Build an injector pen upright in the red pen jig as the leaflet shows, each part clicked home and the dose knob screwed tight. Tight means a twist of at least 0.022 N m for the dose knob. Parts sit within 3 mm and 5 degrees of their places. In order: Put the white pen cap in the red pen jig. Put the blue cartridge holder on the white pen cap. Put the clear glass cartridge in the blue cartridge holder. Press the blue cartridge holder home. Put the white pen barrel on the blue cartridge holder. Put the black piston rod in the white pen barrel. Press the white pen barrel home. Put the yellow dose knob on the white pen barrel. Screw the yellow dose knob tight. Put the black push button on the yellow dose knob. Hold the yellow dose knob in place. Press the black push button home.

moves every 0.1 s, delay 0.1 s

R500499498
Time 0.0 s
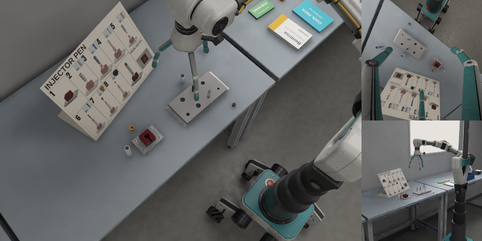C566 R499716384500600500434500425175t500404700i583548700m417548700e580655427

R500499503500503500500t500506500i495497500m505497500
R499500512500507500500t500512500i490494500m510494500
R498504525500514500500t500511500i490494500m510494500
R498509537500520500500t500511500i491495500m509495500
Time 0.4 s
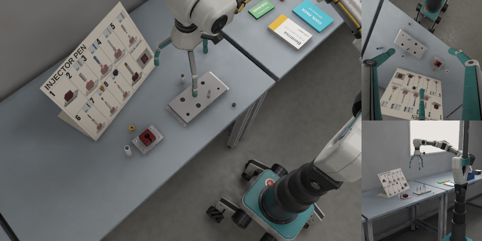C566 R499716385500600500432500427164t500411700i577544700m423544700e580655427

R497520545500525500500t500511500i490495500m510495500
R497531550501527500500t500511500i491495500m509495500
R496543549501528500500t500511500i491495500m509495500e512520518
R497553545501528500500t500511500i491494500m509494500e508523516
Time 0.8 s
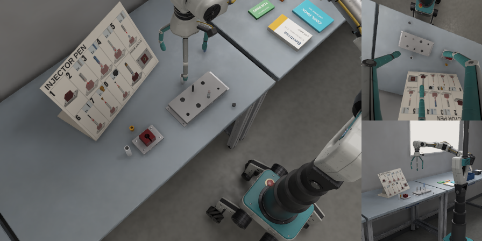C566 R498723402500600500413500451131t500429700i563536700m437536700e584659432

R497559538500528500500t500511500i491494500m509494500
R498564530500528500500t500511500i490494500m510494500
R498566525501528501500t500511500i490495500m510495500
R499568519501527501500t500511500i490495500m510495500e500531508
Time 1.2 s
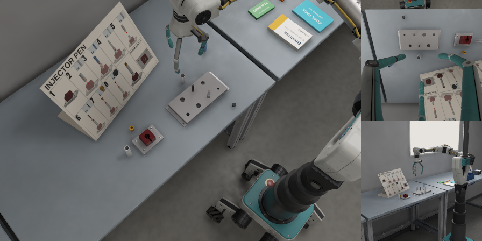C566 R498744415501600499402501482101t500444700i550529700m450529700e586668438

R499565514501527501500t500512500i490494500m510494500
R500560509501527500500t500512500i490494500m510494500
R500550505500525500500t500512500i490494500m510494500
R500539502500520501500t500512500i489494500m511494500
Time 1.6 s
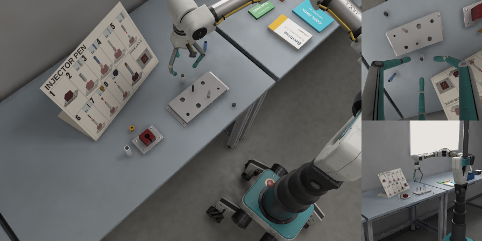C566 R497766421501600500401501515071t500460700i537521700m463521700e586678440

R500525500500514501500t500513500i489494500m511494500
Rt500512500i489494500m511494500
Rt500506500i491494500m509494500
R500500498t500503500i495497500m505497500
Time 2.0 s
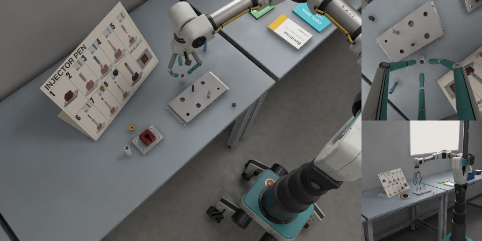C566 R497775421500600500405500530038t500477700i523513700m477513700e586684440

Rt500505498i495497498m505497498
Rt500501500i499499500m501499500
hold
hold
R500497498
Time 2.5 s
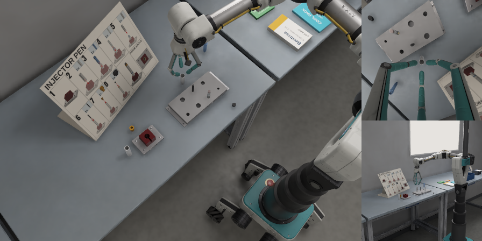C566 R497775421500600500405500530030t500478700i519510700m481510700e586684440

hold
hold
R501499498
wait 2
R501506498
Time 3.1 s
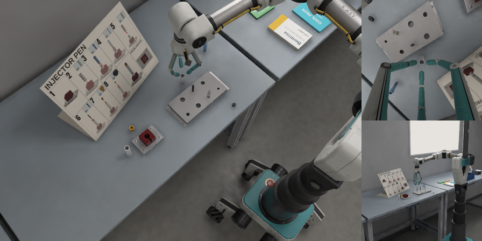C566 R497775421500600500405500530030t500478700i519510700m481510700e586684440

R501514498
R501523498e496511498
R500527498
R500524498
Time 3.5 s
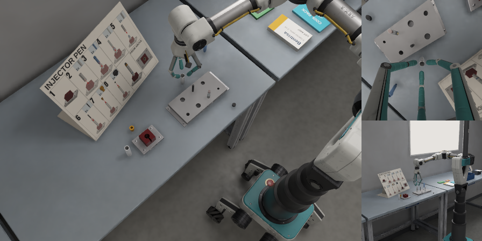C566 R497779421500600500405500530030t500478700i519510700m481510700e585686440

R500519498
R500510499
hold
R501500498
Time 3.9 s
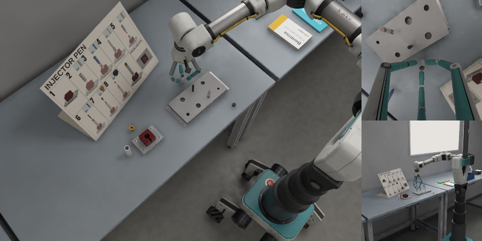C566 R497786421500600500405500530030t500478700i519510700m481510700e585689439

hold
hold
Rt500504500i497499500m503499500
Rt500506500i495497500m505497500
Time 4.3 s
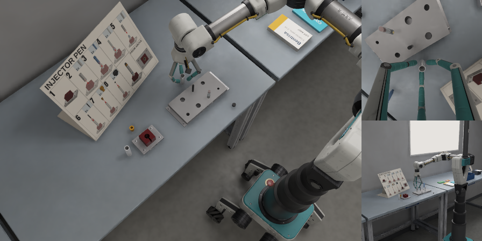C566 R498787421500600500405500530030t500478700i519510700m481510700e585690440

Rt500506500i495497500m505497500
Rt500506500i495497500m505497500
Rt500506500i495497500m505497500
Rt500506500i499500500m501500500
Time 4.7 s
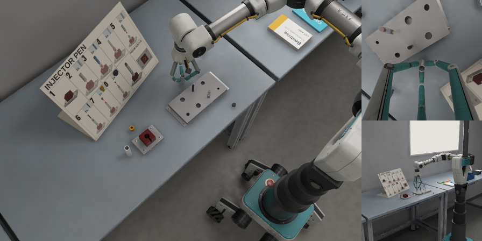C566 R498787421500600500405500530017t500486700i513507700m487507700e585690440

Rt500505498i493496497m507496497
Rt500509496i486492494m514492494
R500498499t500512494i481489491m520488491
R500491498501498500500i482490492
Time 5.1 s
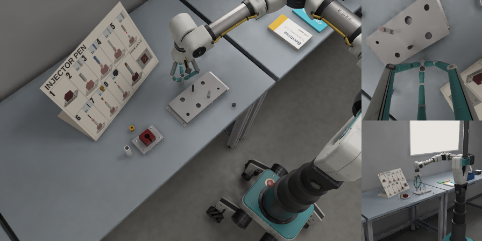C566 R498787421500600500405500530013t500489699i512507700m487507700e585690440

R499482496501495500500m520490492
R494473486500491500500t500511496m519491492
R488470474500489500500i482491493
R479472457500487500500e474487478
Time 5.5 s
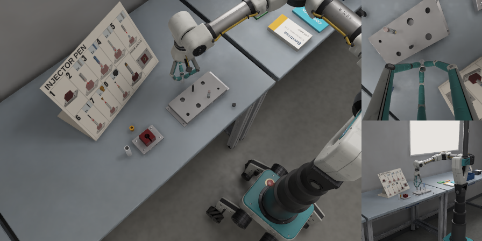C566 R497782420500600500403500526012t500490698i511506699m488507699e585687439

R473477444500486499500
R468482436500486500500
R467486432500486500500
R467490432500487500500e462500454
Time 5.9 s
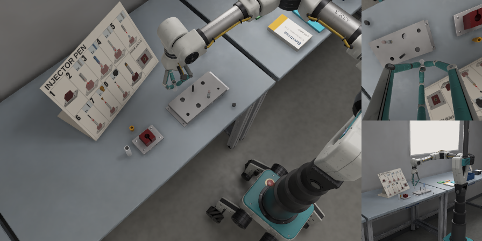C566 R488774404500600500400500510012t500490698i511506699m488507699e575684431

R467490432500487500500
R467492432500487501500
R468494433500486501500
R470497438500486501500e469508442
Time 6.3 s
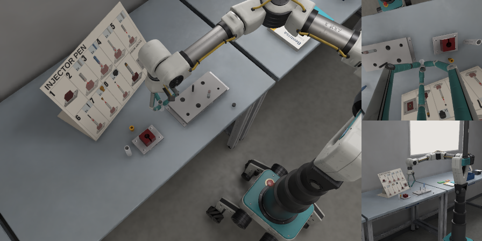C566 R477771381500600500400500494012t500490698i511506699m488507699e561684414

R474499446501487501500i481492493m520492492e475506445
R481504459501489501500
R488507473500491501500
R494506486
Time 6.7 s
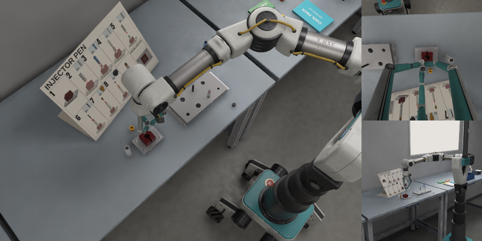C566 R468770364500600500402500480012t500490698i511507699m488507699e552686396

hold
hold
hold
R501499500t500510497i481492493
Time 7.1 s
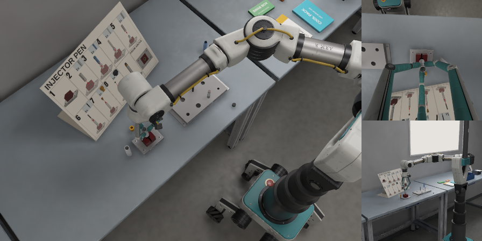C566 R465772358500600500403500474012t500490698i511507699m488507699e551688392

hold
R502500500500497501500
R504501501499492504500
R505502501499490505500
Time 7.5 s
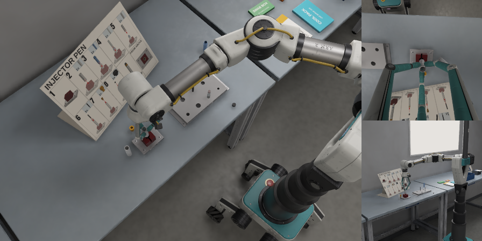C566 R465772359499600500404499474012t500490698i511507699m488507699e551688392

R504502501499491505500
R503504500t500509497i480492492m520492492
R502508499
R501512499
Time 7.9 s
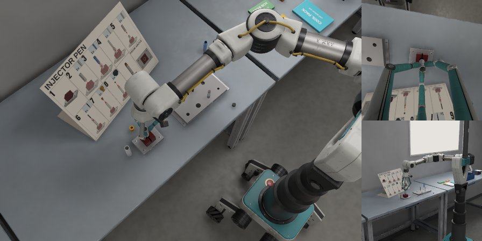C566 R466773359494600499407494464012t500490698i511507699m488507699e553688398

R500513499
R500512499
R501510499
R501510499
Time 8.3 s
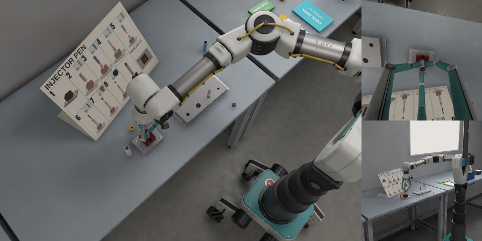C566 R466778359494600499407494464012t500490698i511507699m488507699e553691398

R501510500e499504498
R501510500
R501508499
R501507499
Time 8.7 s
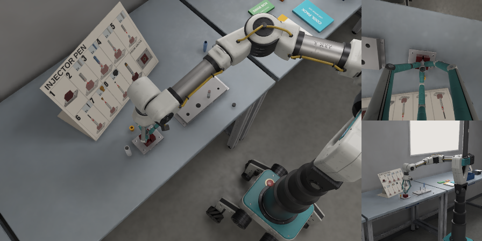C566 R466782359494600499407494464012t500490698i511507699m488507699e553692398

R501506499
R500504499i480493492m521492491
R501502499
hold
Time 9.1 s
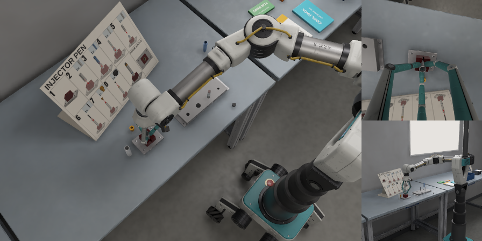C566 R466784359494600498407494464012t500490698i511507699m488507699e553694397

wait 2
R500500500t500506498i485494494m516494494
R500499500t500502499i495498498m506498498
Rt500499500i501500500m499500500
R501498499t500499500i501501500m499501500
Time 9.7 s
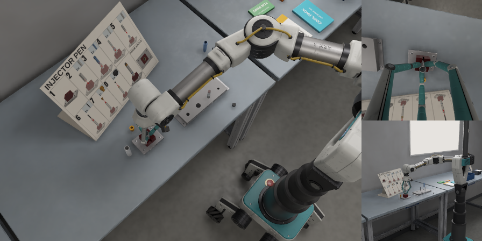C566 R466784359494600499407494464013t500490698i512508699m488508699e553694397

Rt500498500i501501500m499501500
Rt500498500i501501500m499501500
R501496499t500494500i503502500m496502500
R501493499t500494501i503502500
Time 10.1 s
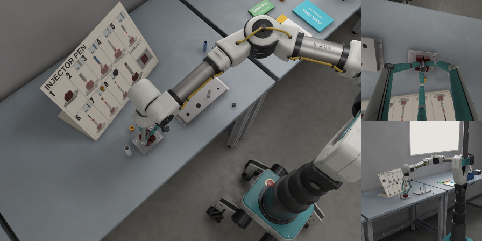C566 R466784359494600499407494464018t500487698i514509699m486509699e553694397

R501484499t500495501i503501500m498501500
R502475501
R507465511500500499500
R514461525e512474526
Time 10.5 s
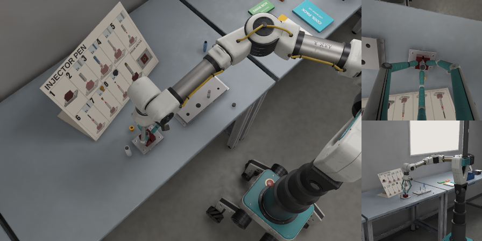C566 R466780359494600499407494464027t500481699i517511699m482511700e553692398

R523465543
R531473557500500499500
R536484565t500499500
R537489568500500498500e538491554
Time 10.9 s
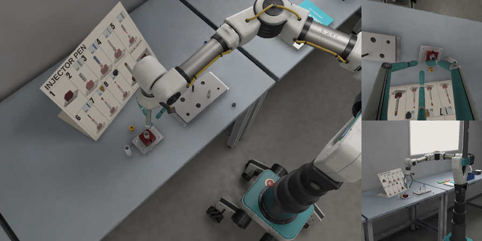C566 R472768371495600499407495464027t500481699i517510699m482511700e559683411

R537494568e538494549
R537497568501500498500e540494545
R537500567e541499542
R537501567501500498500e541499538
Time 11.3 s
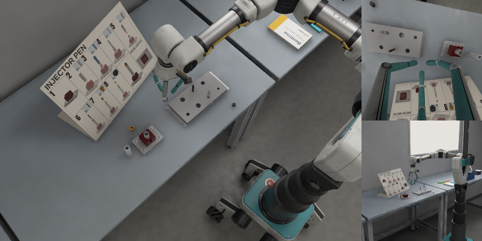C566 R485766395496600499407496464028t500480699i517510699m482511700e573681429

R537503566e542502535
R536504567e541501531
R536506567500500498500
R536507567
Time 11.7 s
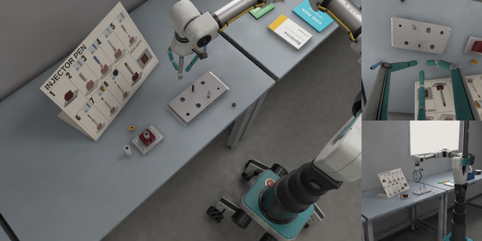C566 R498767418497600499407497464028t500480699i517510699m482511700e589680442

R537508567501500498500
R536508566e538506520
R533509561e534505516
R529509554501500499500e528505512
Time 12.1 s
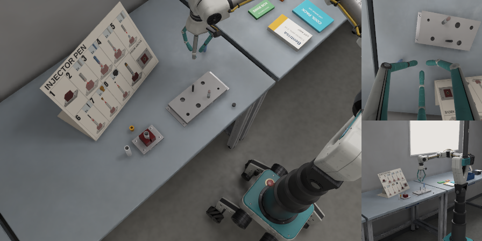C566 R511770441499600499407499464028t500480699i517510699m482511700e603682450

R523509541e518506508
R516508529
R509506516501500499500
hold
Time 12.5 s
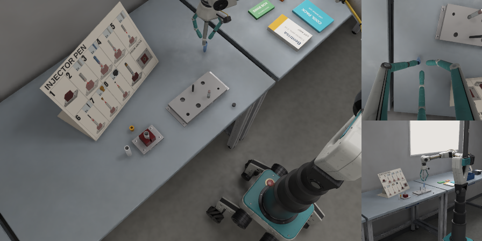C566 R520773458499600500407499464028t500480699i517510699m482511700e611684453

hold
hold
R500504498
R500510498
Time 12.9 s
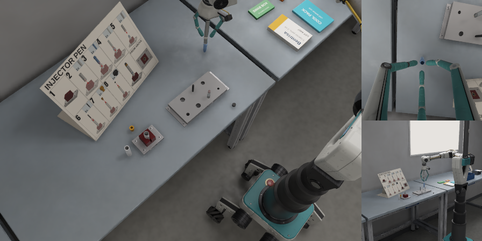C566 R521774460500600500407500464028t500480699i517510699m482511700e611684453

R500517498
R500518498
R500516498
R500513498
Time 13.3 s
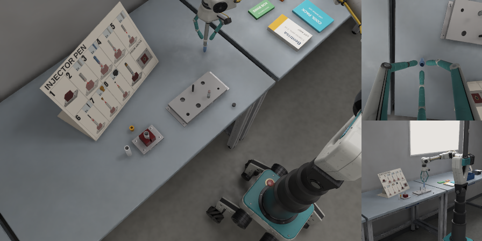C566 R521778460500600500407500464028t500480699i517510699m482511700e611687453

hold
hold
hold
hold
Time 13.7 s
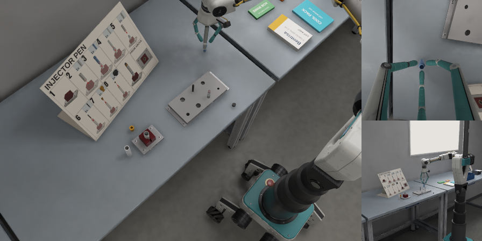C566 R521783459500600500407500464028t500480699i517510699m482511700e610689453

Rt500505500i496497500m504497500
hold
Rt500505500i496497500m504497500
Rt500505500i496498500m504498500
Rt500505500i496498500m504498500
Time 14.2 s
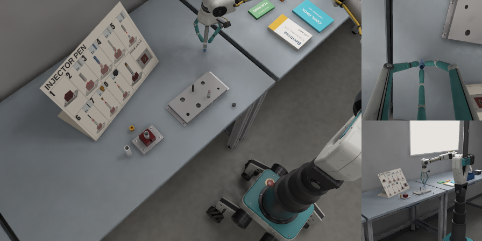C566 R521783459500600500407500464018t500485699i514508699m486508700e611689453

Rt500505500i496498500m505498500
Rt500503499i496498498m504498498
Rt500508497i488493495m512493495
Rt500514494i481489491m519489491
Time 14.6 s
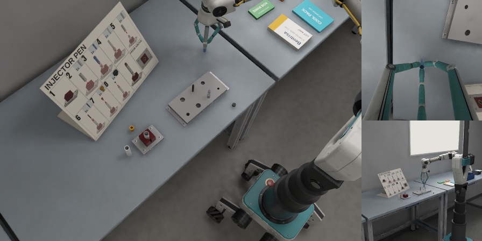C566 R521783459500600500407500464012t500489700i511507700m489507700e611689453

Rt500515494i479488491m521488491
R500494499
R500485499
R496475491m521489491
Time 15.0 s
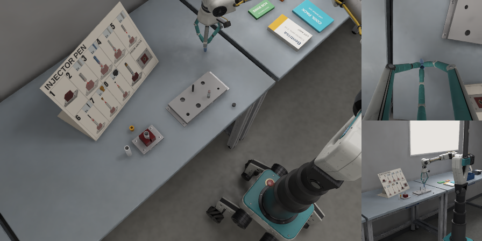C566 R521782460500600500407500464009t500491698i510506699m490506699e611689453

R489468477e491483496
R480468460
R472471446
R467476436
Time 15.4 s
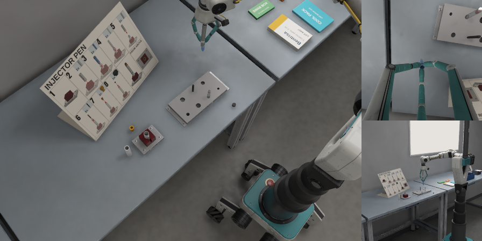C566 R518774454500600500407500464009t500491698i510506699m490506699e608684452

R464479431e460490480
R464481430e458490476
R463483429e456490472
R464486429e457495470
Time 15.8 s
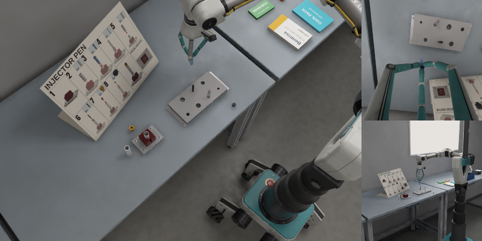C566 R504765429500600501407501464009t500491698i510506699m490506699e595680446

R463487430e456496466
R464488430e457496463
R464489429e457498459
R463490429t500513495i479490491m522490490e457498454
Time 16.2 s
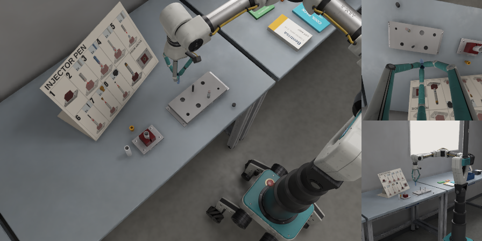C566 R491762406501600500407501464009t500491698i510506699m490506699e580678435

R463492429
R463494428
R464496428
R465498431500500501500e465507439
